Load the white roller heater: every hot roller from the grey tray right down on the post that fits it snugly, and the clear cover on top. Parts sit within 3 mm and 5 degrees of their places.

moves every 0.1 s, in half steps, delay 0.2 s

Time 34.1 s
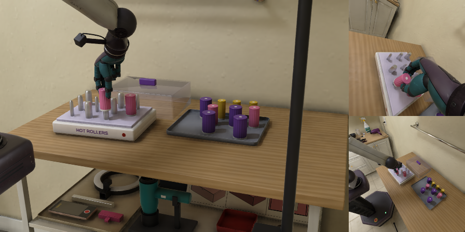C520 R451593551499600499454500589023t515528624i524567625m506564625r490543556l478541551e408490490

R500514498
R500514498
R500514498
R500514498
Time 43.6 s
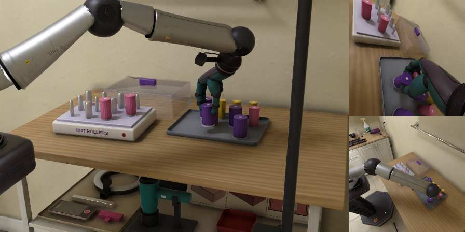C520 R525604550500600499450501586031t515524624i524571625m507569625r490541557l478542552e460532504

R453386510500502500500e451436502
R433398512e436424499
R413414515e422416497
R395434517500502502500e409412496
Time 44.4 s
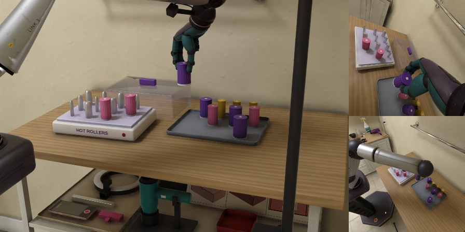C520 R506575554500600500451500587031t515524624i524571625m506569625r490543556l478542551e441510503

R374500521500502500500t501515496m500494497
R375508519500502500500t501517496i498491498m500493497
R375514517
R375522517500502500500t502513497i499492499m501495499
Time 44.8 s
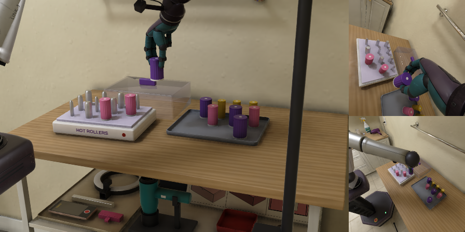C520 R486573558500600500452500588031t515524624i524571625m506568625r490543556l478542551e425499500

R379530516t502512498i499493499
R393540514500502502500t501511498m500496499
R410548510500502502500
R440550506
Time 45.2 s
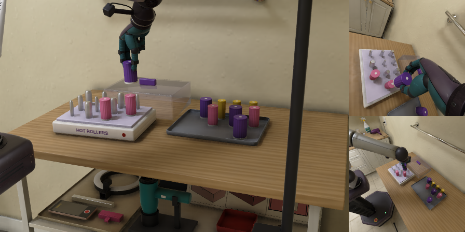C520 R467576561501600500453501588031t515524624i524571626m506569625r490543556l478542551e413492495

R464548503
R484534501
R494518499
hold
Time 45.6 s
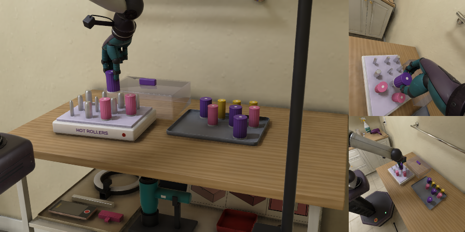C520 R455584563500600500454500589031t515524624i523571626m506569625r490543556l478542551e409491494

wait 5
R502500498
hold
hold
hold
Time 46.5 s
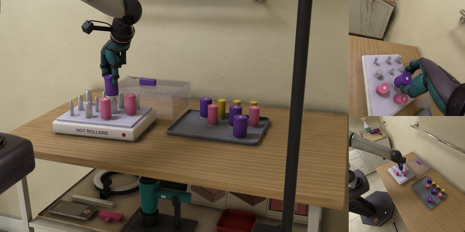C520 R454586563500600500454500589031t515524624i523571626m506569625r490543556l478542551e410491494

hold
R500500498
R500502500498500500500
R500506502
R500510502498500502500
R500512500e501504514
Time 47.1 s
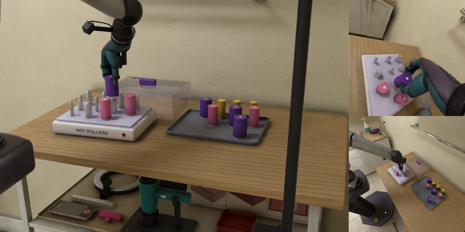C520 R454587563500600499454501589031t515524624i523571626m506569625r490543556l478542551e410491495

R498512498e500504512
R498512498500500500500
R498514498
R500514500
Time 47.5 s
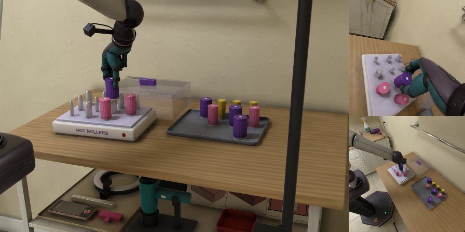C520 R454589564499600499454501589031t515524624i523571626m506569625r490543556l478542551e411492497

R500514498
R500514498
R500514498
R500514498
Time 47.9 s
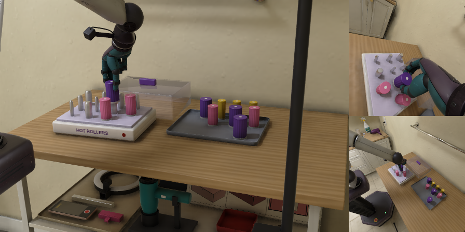C520 R454591564499600499454501589031t514524624i523571626m506569625r490543556l478542551e411492498

R500514500
R500512498
R500512498
R500512498
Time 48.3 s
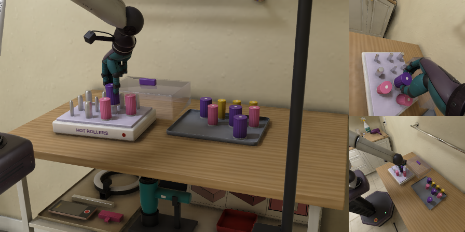C520 R454594564499600499454501589031t514524624i523571626m506569625r490543556l478542551e412493498

R500514498
R500514498
R499514496
R499512496
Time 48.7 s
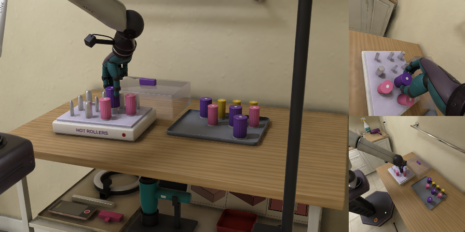C520 R455596564499600499454501589031t514524624i523571625m506569625r490543556l478542551e413494499

R500514498
R500514498
R500514498
R500514498
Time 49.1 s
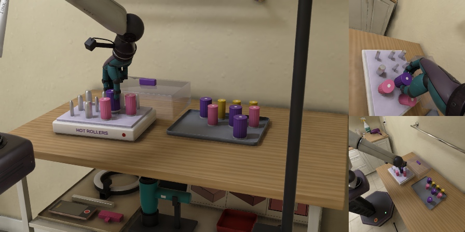C520 R455598564499600499454501589031t514524624i523571625m506569625r490543556l478542551e414494500

R500514498
R500512498
hold
R500498498t501513497i499492498
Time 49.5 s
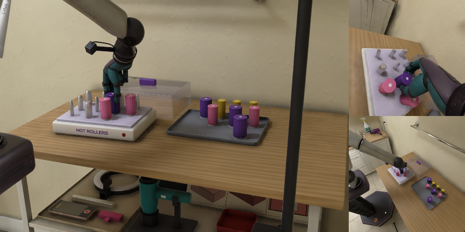C520 R455601564499600499454501589031t514524624i523571625m506569625r490543556l478542551e415495501

hold
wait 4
Rt501506498i500496499m500498499
Rt501500500i500499500m500499500
Rt500498500i500502500m500502500
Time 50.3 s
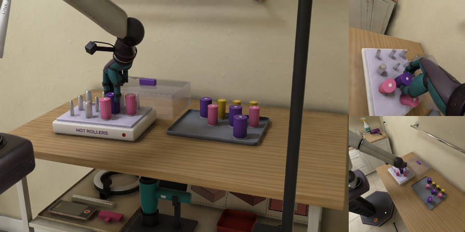C520 R455600564499600499454501589031t514524624i523571625m506569625r490543556l478542551e415495501

Rt500496500i500504500m500504500
Rt500493500i500508500m500509500r500499502l500499501
Rt501494500i500506500r500496503l501498504
Ri500502500r500499505l500499503
Rt501499500r500499504l501498505
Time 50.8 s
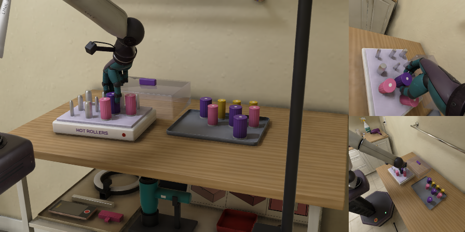C520 R455601563499600499454501589040t514519624i524575625m506573625r490543556l478542551e415495501

Rr500501505l500500503
Rl500500503
Rr500501503l500500502
Rr500500502
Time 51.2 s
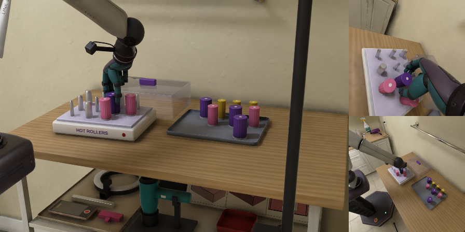C520 R455601563499600499454501589048t515515624i524578625m506578625r490541562l478540556e415495501

hold
Rr500499501l501499501
R498496498r500499501
R498484498
R497466496
R501442496
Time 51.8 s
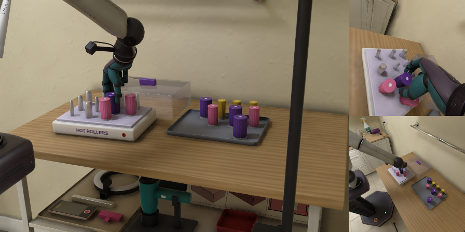C520 R455600563499600499454501589048t515515624i524578625m506578625r490540566l479539559e415495501

R509426494
R541430490500506500500
R574446483500514500500
R605464475500520500500
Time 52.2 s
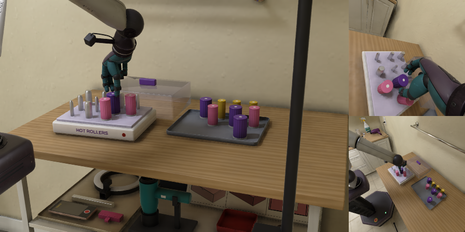C520 R455592563499600499454501589048t515515624i524578625m506578625r490540566l479539559e412492497

R616476470500524500500
R620486466500526500500
R619492464500528500500
R619496464500528498500
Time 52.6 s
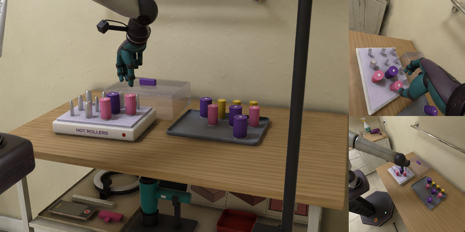C520 R468586560499600499462501592048t515515624i524578625m506578625r490540566l479539559e415494498

R622498465502526498500
R623500465502526498500e558534517
R625504464500526498500
R624504467500528498500
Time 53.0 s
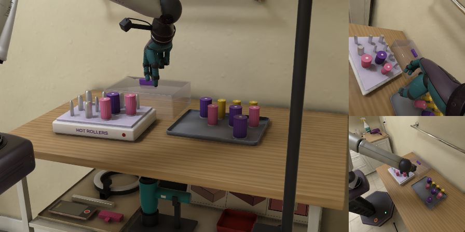C520 R487585555499600499476501597048t515515624i524578625m506578625r490540566l479539559e424498499

R622506469500528498500
R620508470502528498500
R620510468502526498500
R622514467502526498500
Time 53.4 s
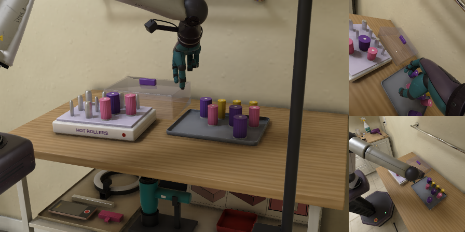C520 R507586550499600499490501600048t515515624i524578625m506578625r490540566l479539559e434504502

R622520467500526498500
R618528468500528500500
R609538472502528498500e569576500
R593550475502524498500
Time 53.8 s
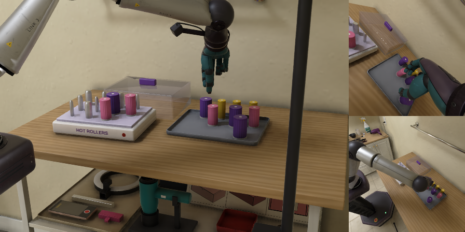C520 R527588545500600499505501600048t515515624i524578625m506578625r490540566l479539559e446513501

R573558479502520498500
R550558484
R528554488
R511536496
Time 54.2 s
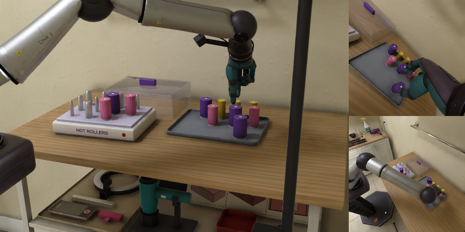C520 R543595540500600500518501598048t515515624i524578625m506578625r490540566l479539559e456525501

hold
R498506498
hold
hold
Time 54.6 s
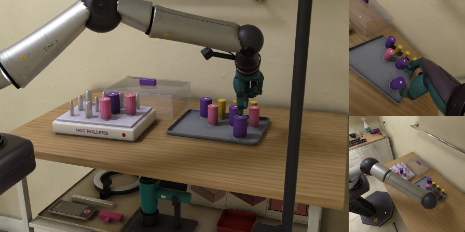C520 R547602539500600500521500598048t515515624i524578625m506578625r490540566l479539559e460530500

hold
hold
hold
R496496499
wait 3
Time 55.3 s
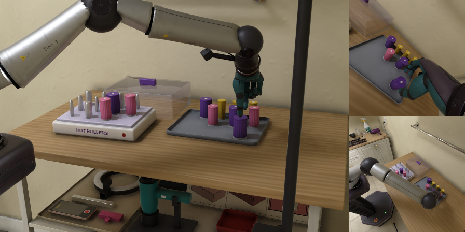C520 R547603539500600500521500598048t515515624i524578625m506578625r490540566l479539559e460530500

hold
R499506496
R500514492
R500526492
R498532492
R499538496
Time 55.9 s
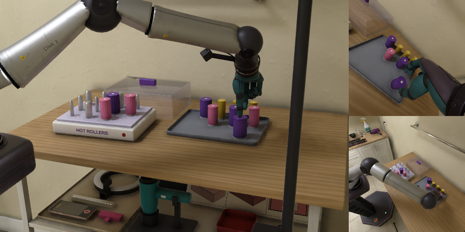C520 R547603539500600500521500598048t515515624i524578625m506578625r490540566l479539559e460530500

R498538498
R498528498
hold
hold
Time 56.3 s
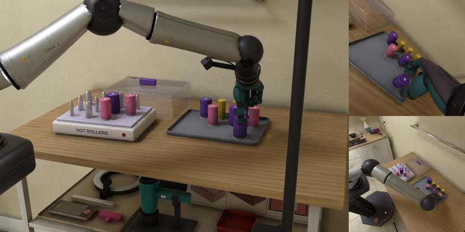C520 R547609538500600500521500598048t515515624i524578625m506578625r490540566l479539559e461532500

hold
hold
Rt500505500i500495500m501495500
hold
Rt500505500i500495500m500495500
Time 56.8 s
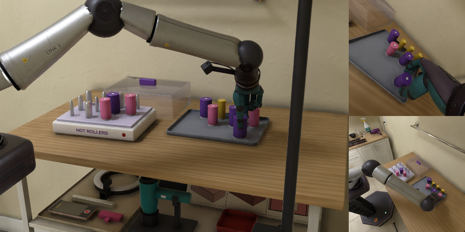C520 R547611538500600500521500598046t515516624i524577625m506577625r490540566l479539559e461533500

Rt500504500i500495500m500495500
Rt500504500i500495500m500495500
Rt500504500i500495500m500495500
Rt500499500i500501500m500495500
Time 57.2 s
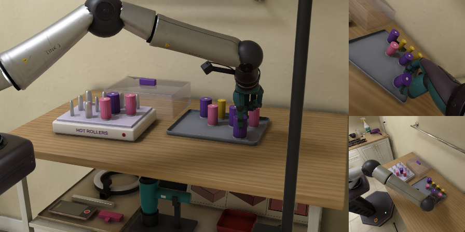C520 R547611538500600500521500598035t515521624i524571625m506571625r490540566l479539559e461533500

Rt500501500i500499500m499500500
Rt500509498i499496499m500498499r500500499
Rt501516497i499492498m500496498r500500497l500500497
Rt501514497l501500497
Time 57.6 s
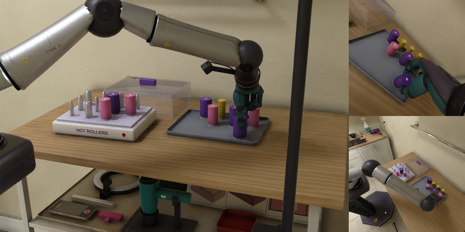C520 R547611538500600500521500598034t515521625i524570626m506568625r490540566l479539559e461533500

Rm500494498r500500497
Rr500500497l501501497
Rt501513497i499492498
Rr500500497l500500498
